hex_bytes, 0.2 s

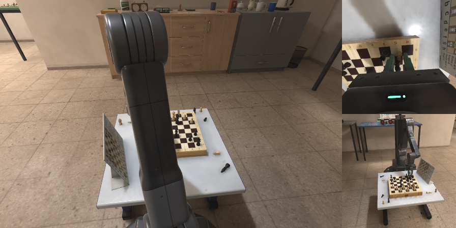R -77 600 552, 0 100 0, -100 0 -9, 25. Base. Camera 1075, 0 61 79, 100 0 0

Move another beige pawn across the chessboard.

7FD802813800800800C60800800800
